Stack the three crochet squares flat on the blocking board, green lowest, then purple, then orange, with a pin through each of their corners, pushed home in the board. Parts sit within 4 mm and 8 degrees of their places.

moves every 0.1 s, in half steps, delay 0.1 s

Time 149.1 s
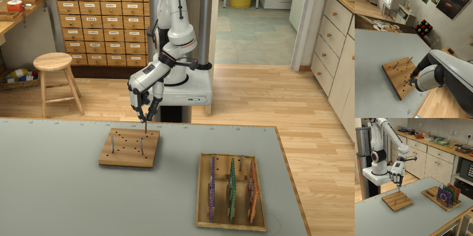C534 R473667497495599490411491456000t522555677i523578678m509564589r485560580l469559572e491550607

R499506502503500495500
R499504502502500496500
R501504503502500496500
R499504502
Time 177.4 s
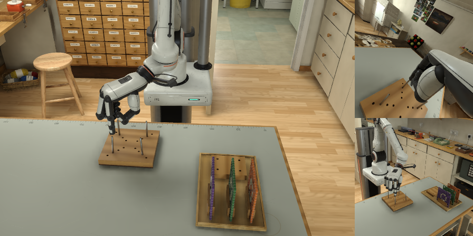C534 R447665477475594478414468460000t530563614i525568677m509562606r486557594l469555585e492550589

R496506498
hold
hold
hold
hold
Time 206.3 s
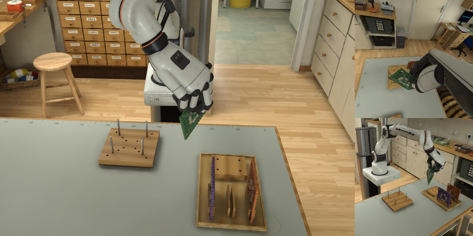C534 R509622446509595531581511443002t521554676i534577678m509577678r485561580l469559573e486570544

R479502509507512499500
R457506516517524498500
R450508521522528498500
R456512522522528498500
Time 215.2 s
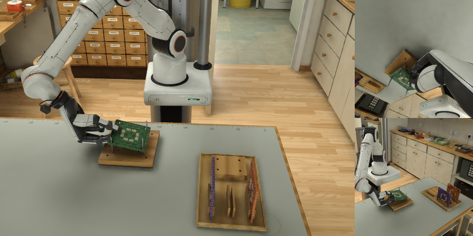C534 R447675487598522503478598502001t522553676i534577678m509575677r485561580l469559573e450575554

R503506504500500500500
hold
hold
hold
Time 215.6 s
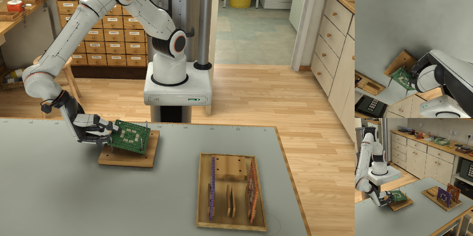C534 R447676487597524503476597502001t522553677i534577678m509574677r485561580l469559573e451574554

R502498501
R502492501t501515495i498492497m499497498
R502492501t500505499i499497499m500498499
Rt500499500i500501500m500498499
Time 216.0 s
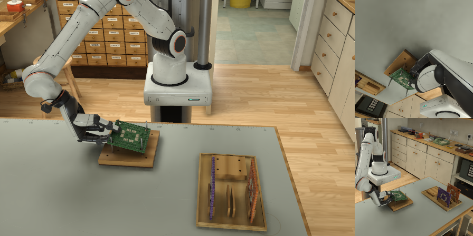C534 R447675487597523503477597503002t522553676i534577678m509576678r485561580l469559573e451574555

Rt501498500i500501500m500499499
Rt501498500i500502500m500501500
Rt500498500i500502500m500502500
Ri500502500m500502500
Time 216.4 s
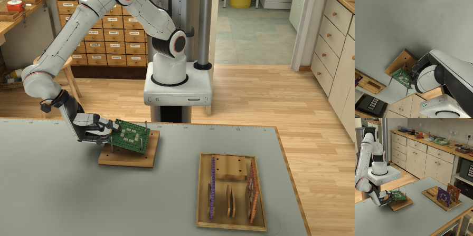C534 R447675487597523503477597502006t522550677i534579678m509577677r485561580l469559573e451574554

Ri500502500m500502500r500500501l500500501
Rt500501500i500502500m500502500r500499502l500499502
Rm500502500
Rm500502500
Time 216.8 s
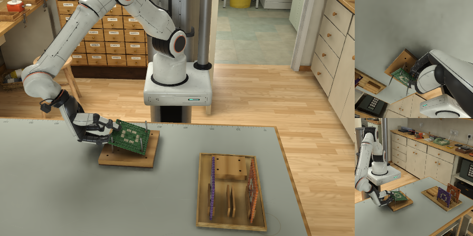C534 R447675487597522503477597502010t522549677i534581678m509579677r485561581l468559574e451574554

Rm500503500
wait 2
R498498504m500503501
R494498503
R490498501
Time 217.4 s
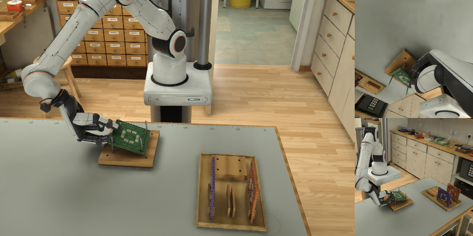C534 R446674487597523503477597502010t522550677i534582678m509581677r485560582l468559574e451574555

R487498502m500501501
R487498502m500499500
R486498501
R486498501
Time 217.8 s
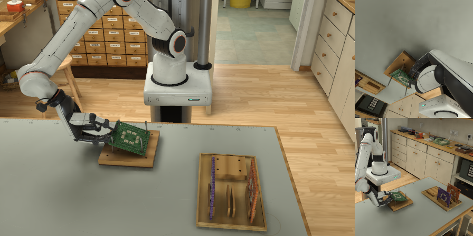C534 R444674487597523503477597502011t522550677i534582678m509582678r485560582l468559574e449575554

R485498503m500499500
R484496505
R484496505m500501500r500500501l501500501
R484496505m500501500r500499502
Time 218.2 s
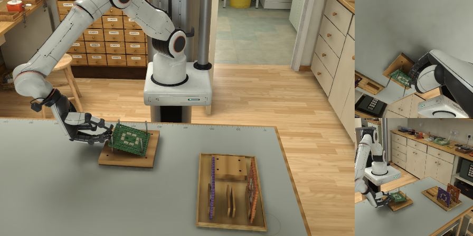C534 R440674487597523503477597502010t522550677i534582678m509581677r485560582l468559574e447577554

R481496506r500499503l501500502
R479492505t499501500r500500504l500500503
R482490504r500500505l501497506
R489492503r500501505l501498506
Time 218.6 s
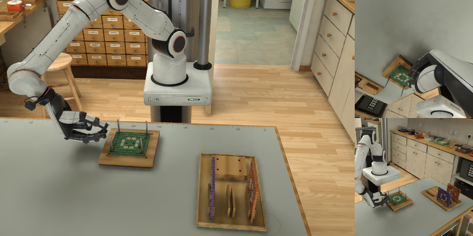C534 R435673488597522503477597502010t522550677i534582678m509582677r486559586l469558578e445578554

Rr500500503l501498504
Rr500500503l500500502
Rr500499502l501500502
R504496502t500499500m500501501r500499502
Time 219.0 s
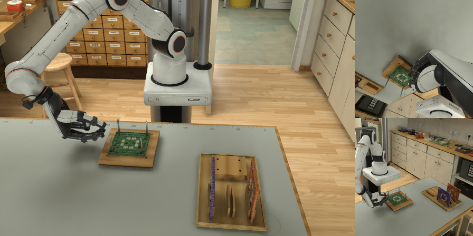C534 R434673488597523503477597502010t522551677i534582678m509582677r486559591l469556583e445578554

R505478503501500498500
R505454503t500498500i500502500m500502500r500499501
R506424501r500499501
R509408496499498502500m500502500r500499501
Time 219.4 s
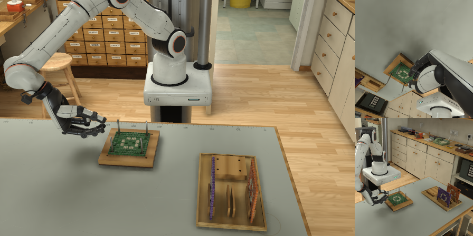C534 R435666488598522503478598503013t521549677i534583678m509583678r486558593l470556584e446577555

R511424483491490504500t500499500i500502500m500502500
R513456471482480504500t500498500m500502500
R519476465478474504500
R523482465476472503500i500501500m500501500
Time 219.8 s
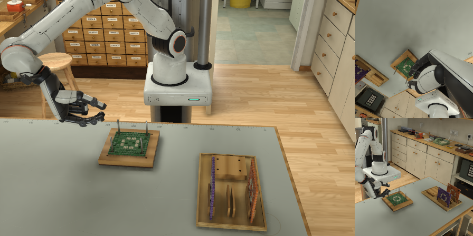C534 R437653484596526510475596492017t521547677i534585678m509586678r486557594l470556584e450573557

R526484469476474503500
R527484471478474502500
R528484474478474502500
R527484476478474504500t500499500i500501500m500501500
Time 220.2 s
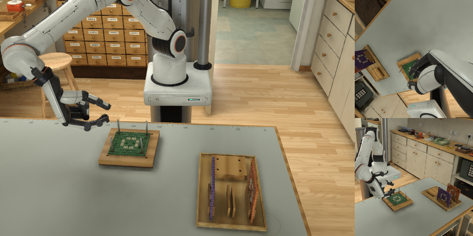C534 R442650478592531526477593471018t521547677i534586678m509586678r486557594l470556584e453574553

R527482476478474504500
R528484474478474504500
R529488475478476502500
R529488475478476502500t500499500
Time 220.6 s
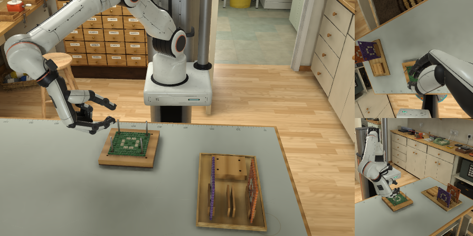C534 R448647473584538538483586451020t521546677i534587678m509587678r486557594l470556584e455575550

R531488476478474502500
R533488477478474502500i500501500m500501500
R532488479478474502500
R533490481478474502500
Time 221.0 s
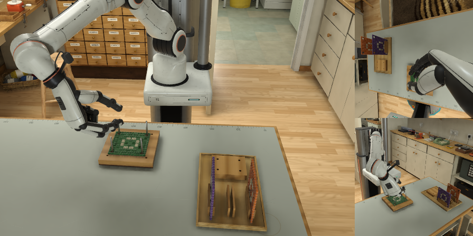C534 R454646467574547548494576436021t521545677i534587678m509588678r486557594l470556584e458575547

R533490481478474502500
R534490480478474502500
R535490478480474503500
R537490477481472501500t500499500i500501500m500501500
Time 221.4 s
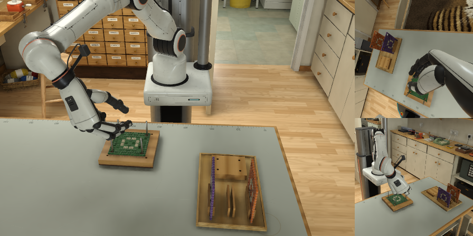C534 R460644463563556554507565424021t521545677i534588678m509588678r486557594l470556584e462575545

R536490479479472500500
R537492481478472502500t500499500m500501500
R536492483478474502500
R537494481479474500500
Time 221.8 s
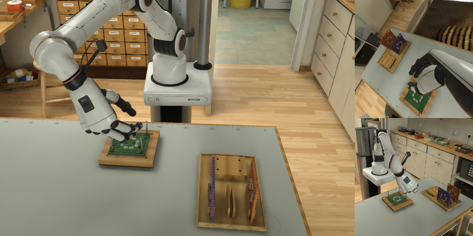C534 R467643458549565558524553419023t521544677i534589678m509589678r486557594l470556584e465576542

R536496481479474500500
R534496480479472500500
R535494482479472500500
R535498485479474500500
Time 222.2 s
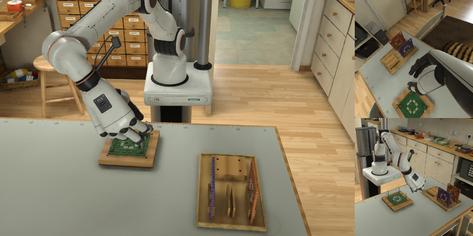C534 R474643453536574556542541419024t521544677i534589678m509589678r486557594l470556584e469577540

R538498484479474500500
R539498482478472502500
R540498481478472502500
R537498481479474500500
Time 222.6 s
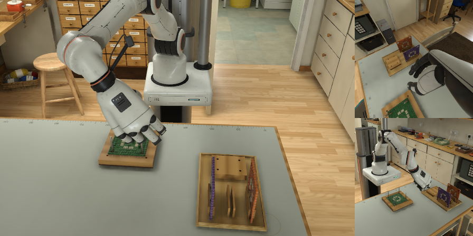C534 R482644449524583550558529424024t521544677i534589678m509589678r486557594l470556584e473577538

R536498481479474500500
R536498481479474500500
R537498481478474502500
R537498481478472502500
